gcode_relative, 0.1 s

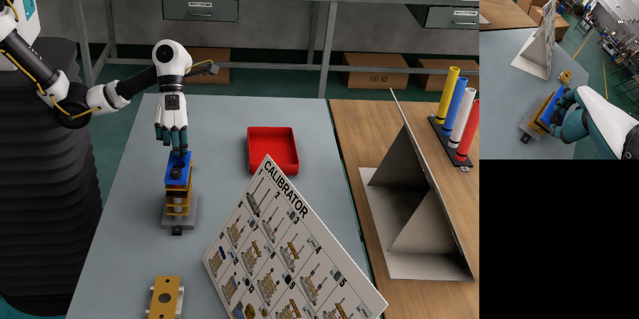R 455 -300 966, 0 0 -100, 2 -100 0, 24, tips 15 26 125, 24 66 125, 6 64 126, -10 40 66, -21 40 59. Base. Camera 498 -1347 1683, 8 81 -58, 100 -8 3

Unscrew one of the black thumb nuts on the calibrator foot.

G91 G1 X0.0 Y0.0 Z0.0 A0.0 B0.0 C0.0 S23.7
M100 (index) 0.0 -1.2 1.0
